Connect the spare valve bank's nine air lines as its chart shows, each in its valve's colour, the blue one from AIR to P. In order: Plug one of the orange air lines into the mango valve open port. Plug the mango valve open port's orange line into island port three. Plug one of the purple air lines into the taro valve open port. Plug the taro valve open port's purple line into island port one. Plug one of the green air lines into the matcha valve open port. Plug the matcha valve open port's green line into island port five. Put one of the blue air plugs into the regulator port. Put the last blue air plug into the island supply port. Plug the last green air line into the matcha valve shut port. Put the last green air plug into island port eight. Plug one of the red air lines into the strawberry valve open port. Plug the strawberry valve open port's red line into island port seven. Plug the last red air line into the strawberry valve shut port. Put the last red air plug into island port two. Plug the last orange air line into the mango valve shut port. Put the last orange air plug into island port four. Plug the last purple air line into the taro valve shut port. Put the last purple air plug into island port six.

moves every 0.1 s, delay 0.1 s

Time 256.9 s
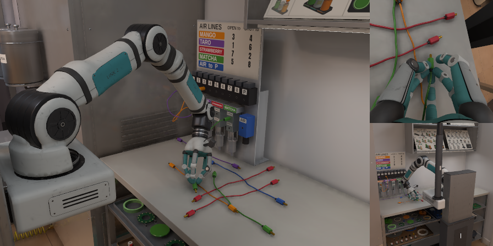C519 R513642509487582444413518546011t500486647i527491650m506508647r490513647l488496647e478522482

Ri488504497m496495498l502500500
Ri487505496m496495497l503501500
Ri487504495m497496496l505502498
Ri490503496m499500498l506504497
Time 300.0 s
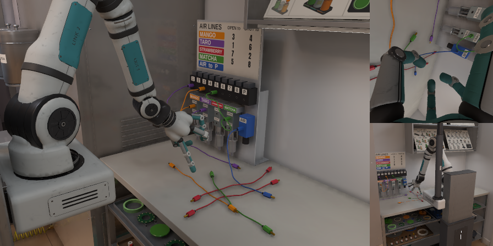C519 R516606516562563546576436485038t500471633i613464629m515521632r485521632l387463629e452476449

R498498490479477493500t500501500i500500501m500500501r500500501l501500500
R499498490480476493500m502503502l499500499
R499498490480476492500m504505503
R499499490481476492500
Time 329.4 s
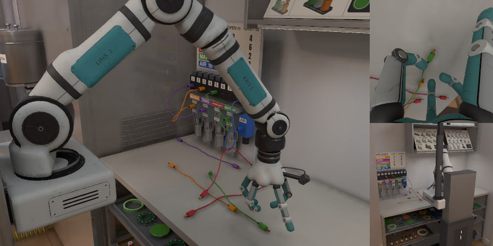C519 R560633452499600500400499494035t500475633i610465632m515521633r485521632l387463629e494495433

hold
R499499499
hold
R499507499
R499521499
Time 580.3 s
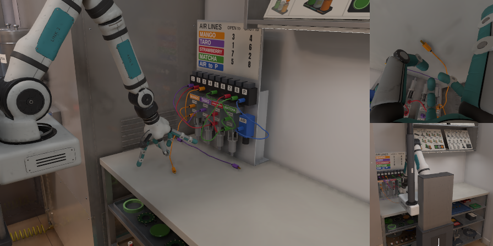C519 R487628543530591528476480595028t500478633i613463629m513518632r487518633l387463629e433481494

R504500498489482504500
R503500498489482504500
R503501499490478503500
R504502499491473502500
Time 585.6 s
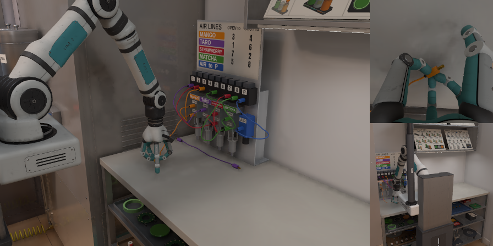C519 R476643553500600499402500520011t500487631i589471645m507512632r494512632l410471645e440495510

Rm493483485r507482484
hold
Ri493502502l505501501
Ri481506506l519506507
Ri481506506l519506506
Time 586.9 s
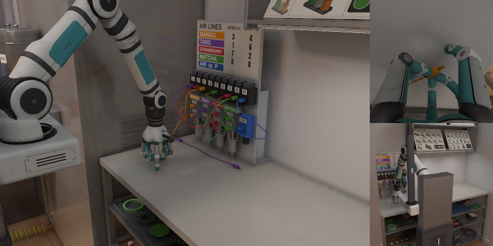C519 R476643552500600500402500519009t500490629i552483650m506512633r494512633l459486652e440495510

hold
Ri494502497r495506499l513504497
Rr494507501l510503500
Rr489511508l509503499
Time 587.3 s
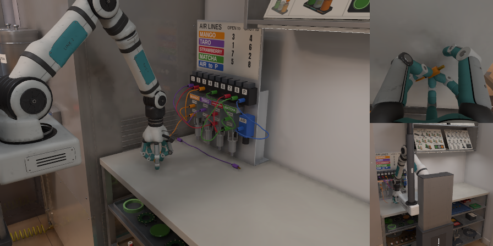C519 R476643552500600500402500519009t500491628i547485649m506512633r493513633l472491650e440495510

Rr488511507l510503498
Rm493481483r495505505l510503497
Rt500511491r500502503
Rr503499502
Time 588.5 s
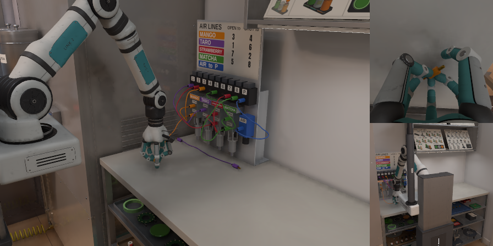C519 R476643552500600500402500519012t500492628i542486646m507513633r489516644l488496648e440495510

hold
Rr501499502l500499499
Rr502497502l500499498
Rl499499498
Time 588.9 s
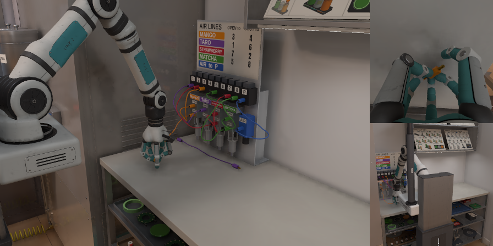C519 R476643552500600500402500519010t500492628i542486646m508513633r491513646l488496647e440495510

Rr500499500l501500498
Rr499501499l503501498
Rt500497500m499496495r497504499l504502499
Rt500488510m506507502r496506500l506502499
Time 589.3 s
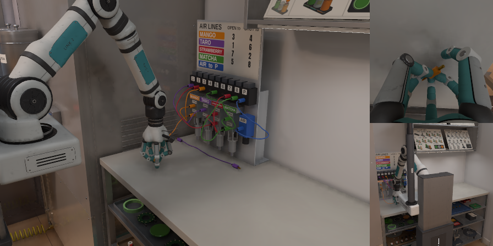C519 R476643552500600500402500519009t500492628i542486646m508513633r491512647l487495646e440495510

Rt500484513m510512508r499502499l508503499
Rt500486512m510512508r501499500l507503499
Rt500495506m506508506r502497500l500501500
Rt500503500m501502502l497499501
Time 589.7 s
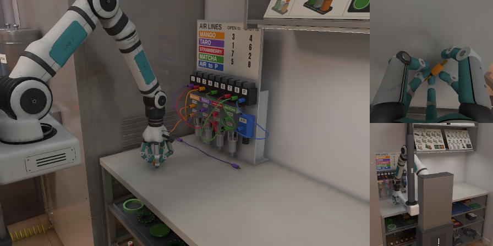C519 R476643552500600500402500519030t500477641i543486646m516522639r489516646l493498646e440495510

Rt500506498m499499501l492498501
Rm498498500l495498501
Rt500499502m498497503l498499500
Rt500496504m497495502
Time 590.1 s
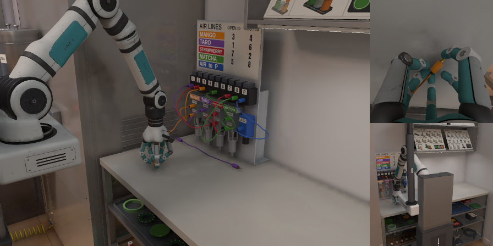C519 R476643552500600500402500519028t500481641i543486646m517524641r490514647l488496647e440495510

Rt500495504m497495502
Rt500496503m499498503
Rm500500502
hold
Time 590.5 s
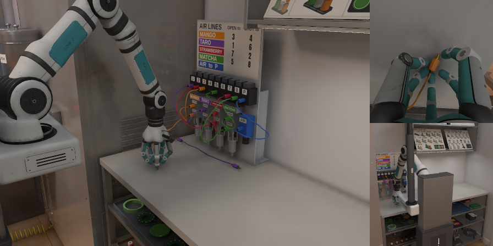C519 R476643552500600500402500519028t500476645i543486646m514520645r491513647l488496647e440495510

hold
R500499499497501500500
R500499500493500499500
R499499500488500498500
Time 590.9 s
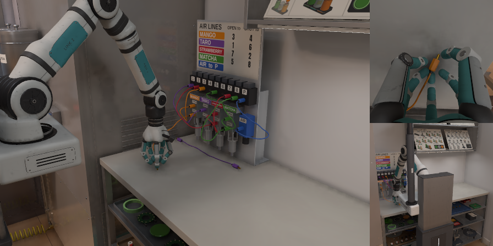C519 R476643552500600496402501520029t500475646i543486646m515520646r491513647l488496647e440495511

R499498500485500498500
R500498501484500498500
R500498501484500498500
R500499500483500498500
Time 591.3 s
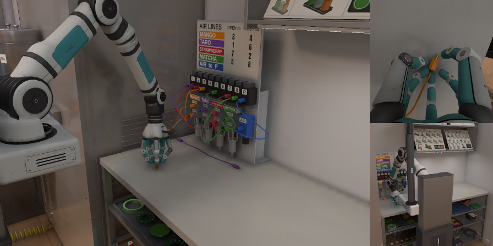C519 R476642552503597474402508519029t500475646i543486646m515520646r491513647l488496647e439500517

R500499500483500498500
R499500501483500498500
R499500501484500498500
R499500500486500498500
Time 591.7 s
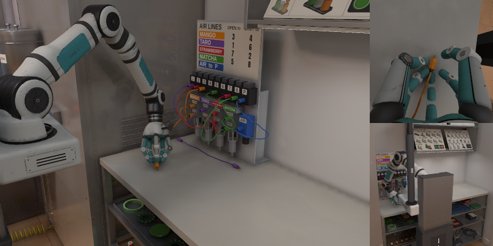C519 R476642553505587451402515516029t500475646i543486646m515520646r491513647l488496647e438509525

R500500499487500499500
R500500499490500499500
R500500500493500499500
hold
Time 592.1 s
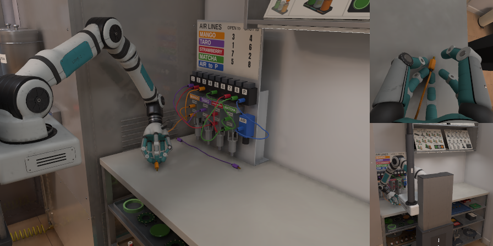C519 R476642552507577436403520513029t500475646i543486646m515520646r490513647l488496647e438518531

Rm500500501
Rt500499501
hold
Rt500509500i489503500m495493500
Rt500512500i492502502
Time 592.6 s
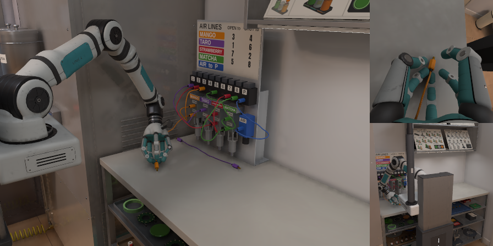C519 R476642553507576435403520513029t500474647i543486646m515520647r490513647l488496647e438520532

Ri492502502m495493500
Ri492503502m495493500
Ri492503501m495493500
Ri492503501m495494499
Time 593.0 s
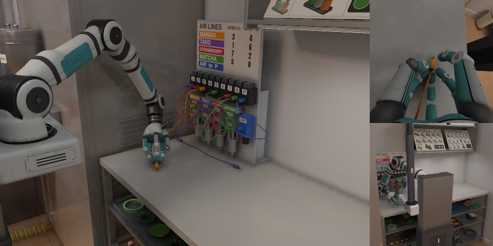C519 R476642553507576435403520513015t500485647i533489649m509513647r490513647l488496647e438520532

Ri492503501m497496499
Ri492503500
Ri490503499
Ri488504497
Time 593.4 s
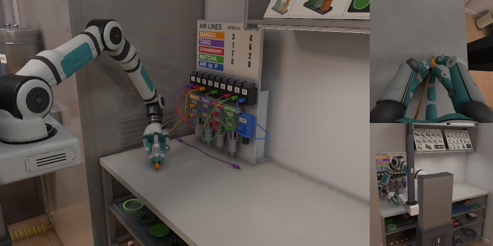C519 R476642553507576435403520513011t500486647i523493650m505507647r490513647l488496647e438520532

Ri488504496
Ri487504495
hold
hold
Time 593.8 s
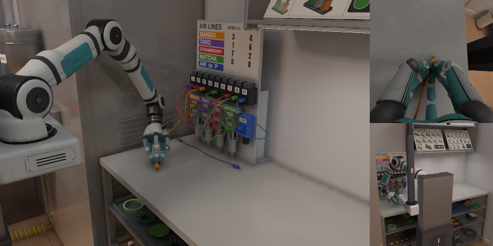C519 R476642553507576435403520513010t500486647i511496647m504507647r490513647l488496647e438520532

Rt500506500m499496497r505493499l508503497
Rr506492498
Rr506491497l508503497
Rr507491496
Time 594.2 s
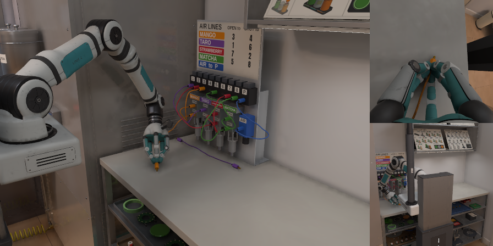C519 R476642553507576435403520513007t500488648i509497647m503508646r492511647l490496647e438520532

Rr508489494
Rr507489493l505503497
Rt500504498r507489493
Rl505503497
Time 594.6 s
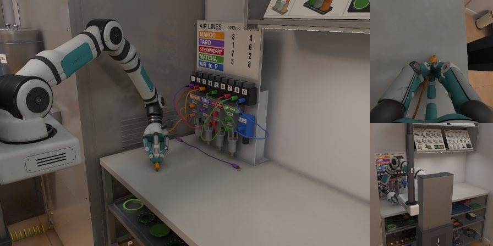C519 R476642553507576435403520513005t500488648i510497647m504507646r494509648l491496647e438520532

hold
hold
R499492499499496499500
R498484500499492497500
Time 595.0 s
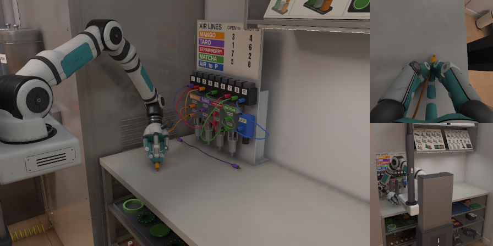C519 R476642553508576435403520512006t500488648i510496647m505507646r493509648l491496647e438520532

R498476501499488495500
R499470501500484495500
R501465502500483494500
R505462503501483493500
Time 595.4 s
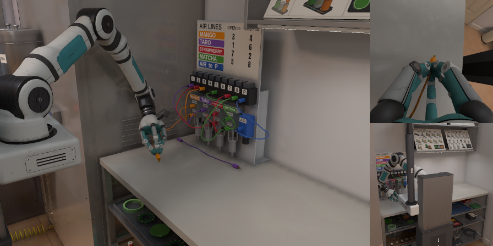C519 R476631554526574438404527492006t500488648i510496647m505507646r493509648l491496647e431511530

R508460505501483493500
R510459506502484492500
R510457506502484492500
R511456506502484492500
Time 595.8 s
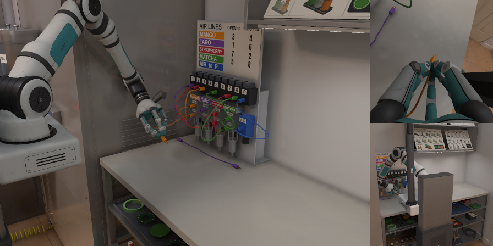C519 R481611557551571451414539467006t500488648i510496647m505507646r493509648l491496647e422494521

R512456507503484491500
R512456507503484491500
R512454506502485491500
R512454506502485491500
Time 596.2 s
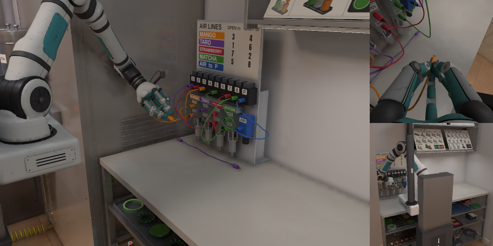C519 R486594561568565466428550452006t500488648i510496647m505507646r493509648l491496647e418486513

R511460505501485491500
R509468504499484491500
R506478502497484492500
R503486500495484493500
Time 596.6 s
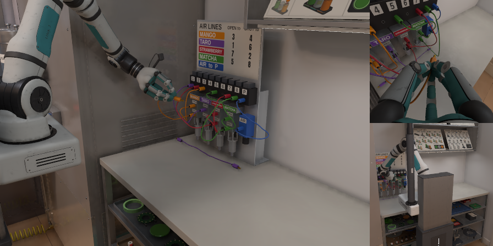C519 R491578564582556484448558437006t500488648i510496647m505507646r493509648l491496647e413478502

R501491499494484494500
R500494499493485494500
R500496498493485494500
R500498498492484495500
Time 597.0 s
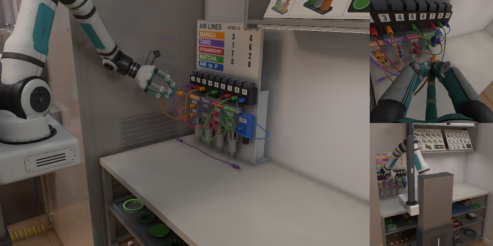C519 R492574565588547499470555422006t500488648i510496647m505507646r493509648l491496647e411475497

R499499497492484496500
R499500497492485496500
R499501497492485495500
R499502497492484496500
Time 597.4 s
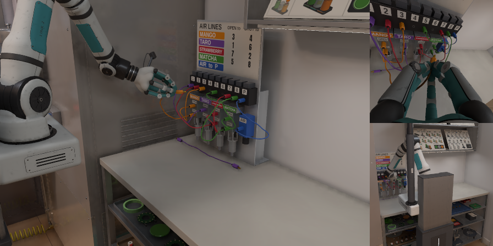C519 R492574565590542515494545411006t500488648i510496647m505507646r493509648l491496647e410473492

R498502496491485496500
R499502496491485496500
R499503498491485497500
R500503499491485497500
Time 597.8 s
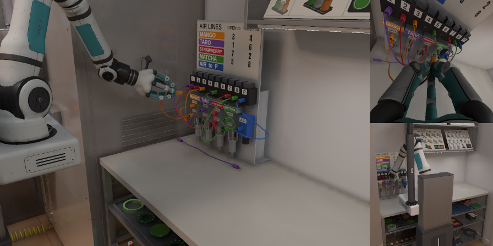C519 R491576565587539530517532407006t500488648i510496647m505507646r493509648l491496647e410472488

R502503500491485496500
R505503501491485496500
R510504505491485496500
R517504510492487495500
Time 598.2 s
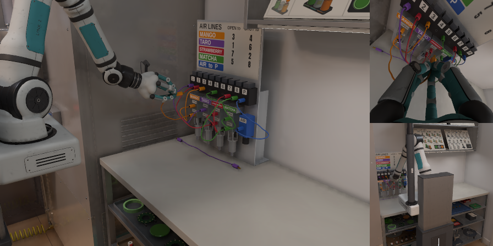C519 R493578567580540545543515411006t500488648i510496647m505507646r493509648l491496647e413471486

R528502518495492496500
R536501525499497497500
R537500525502501497500
R533500522503502498500
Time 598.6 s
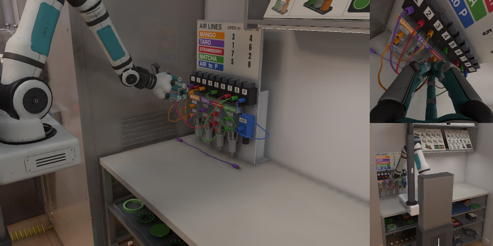C519 R508579577579537549549509413006t500488648i510496647m505507646r493509648l491496647e421476494

R525498516503502498500
R518498511
R509498505
hold
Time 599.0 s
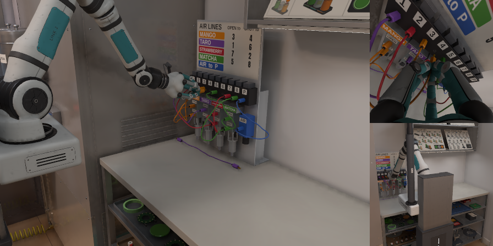C519 R516579583581535548547511413006t500488648i510496647m505507646r493509648l491496647e426480499

R499499499
hold
hold
R500499498
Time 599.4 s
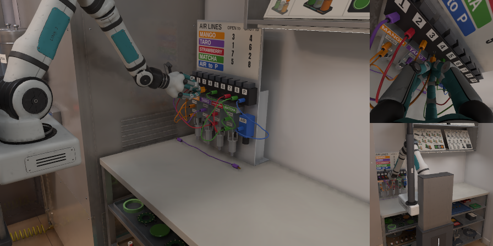C519 R516579583581534548547511413006t500488648i510496647m505507646r493509648l491496647e426480499

hold
hold
hold
R502500500501501500500
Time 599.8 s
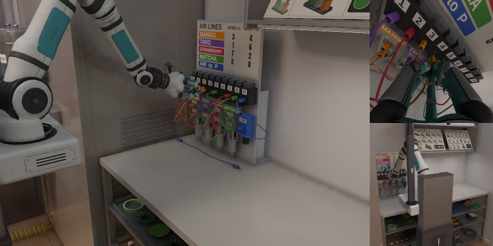C519 R516579583581534548547511413006t500488648i510496647m505507646r493509648l491496647e426480499

R504501502500502500500
R505501503500502500500
R505500503
R504500501500501500500
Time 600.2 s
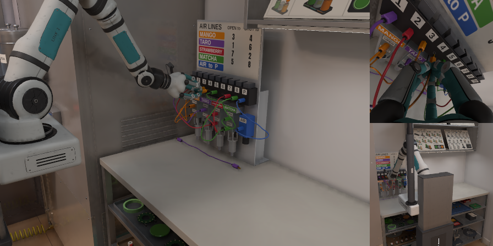C519 R518580584582534546545511412006t500488648i510496647m505507646r493509648l491496647e427481501

R503499501
R503499501
R503499501
R504499501
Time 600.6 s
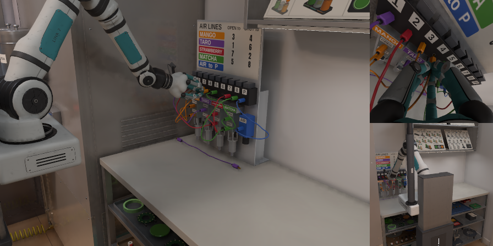C519 R520580586582535546545511411006t500488648i510496647m505507646r493509648l491496647e428482502

R505498502
R504498501
hold
hold
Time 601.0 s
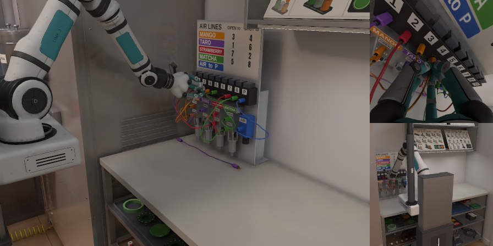C519 R521580586582535546545511411005t500488648i510496647m505507646r493509648l491496647e428483502

R504498502500500500500
R507498504500500501500
R508498504
R508497504500500501500
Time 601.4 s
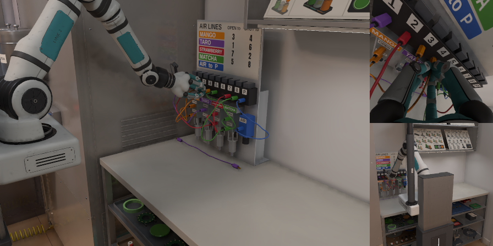C519 R522580587582536545545511411005t500488648i510496647m504507646r494508647l491496647e429483503

R510497506
R512498506500501500500l507505496
Rl510506495
R508498504500500500500l512508493
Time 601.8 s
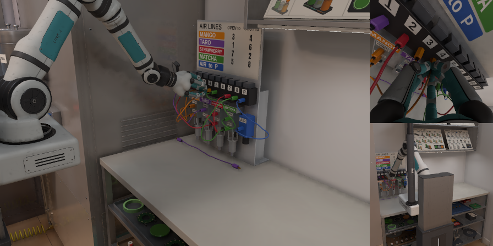C519 R523579588581537545544511411005t500488648i510496647m505508646r494508647l491496646e430484503

Rl513509492
Rl513510491
R508499503l514511490
R506499501
R502499499
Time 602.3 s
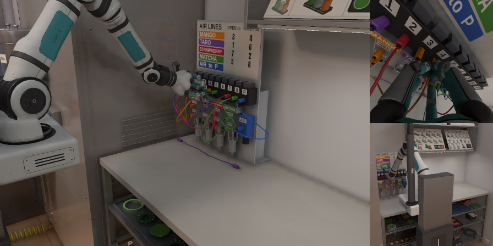C519 R523579588581538545544511411006t500488648i510497647m506508646r494509647l492497646e429484503

R500499497
R498499495l504502497
R498499495l504502498
hold
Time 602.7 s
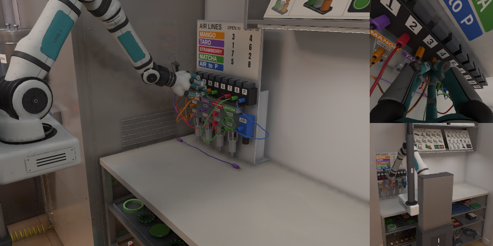C519 R522580588581537545544511411006t500488648i510497647m506508646r495509647l492496646e429483502

R498499497
hold
Rt500495498i508498501m505507500r496505500l492499501
Rt500489499r495507501
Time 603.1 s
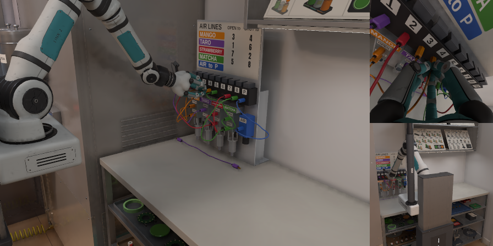C519 R522579588581537545544511411006t500487649i510496647m506508646r494508647l491496647e429483502

Rt500489498i508498500m505507500r495507500l492499501
Rt500487499i508498500m505507500r495507500l492498500
Rt500485500i508497500m505507500r495507500l492498500
Ri508497499m505507499r495507499l492498500
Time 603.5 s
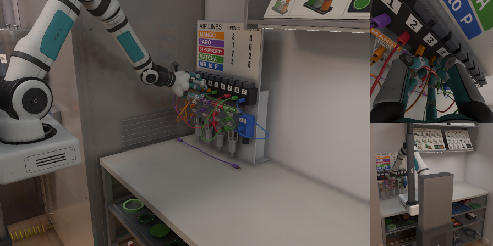C519 R522580587581537545544511411030t500473646i520494647m512516646r488516647l482494647e428483502

Rt500493500i508497499m506508500r495507499l492497499
Rt500490500i508497499m507510501r495507499l492497499
Rt500488500i509497500r494508500l491497499
Rt500487502l492497500
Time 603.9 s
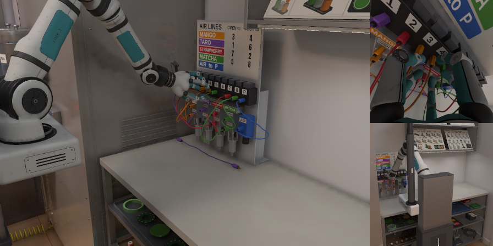C519 R522580587581537545544511411049t500466645i529490646m519526646r482524646l472491646e428483502

Rt500487503
Rt500489505
Rt500491506i501500500
R499498501t500493506l499500500
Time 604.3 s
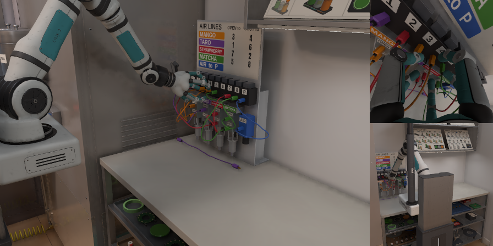C519 R522579586581537545544511411057t500463646i534489647m521529647r479529646l466489647e428483502

R495496498t500494505
R490495495t500496502
R486494492t500499498
R484492489t500503496
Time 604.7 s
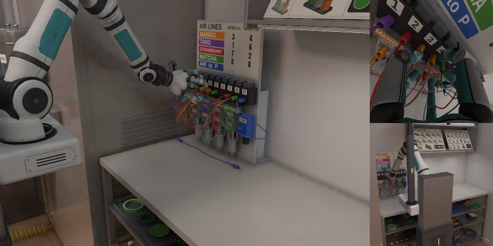C519 R519578586581538545544511411060t500459651i535489647m521529647r479529646l465489647e427481501

R478494484t500504497
R473498479
R470499476
R469499476
